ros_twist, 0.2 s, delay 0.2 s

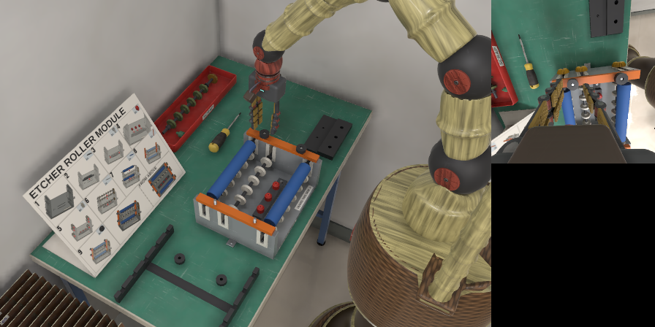R 550 -138 164, 0 0 -100, -100 9 0, 44. Base. Camera 95 818 1232, 31 -57 -76, -88 -48 0

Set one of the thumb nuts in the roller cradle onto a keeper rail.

twist: {linear: {x: 0.005, y: 0.035, z: -0.001}, angular: {x: 0.00, y: 0.01, z: 0.19}}
gripper: {position: 0.044}
cmd_vel: {linear: {x: 0.000, y: 0.000}, angular: {z: 0.00}}
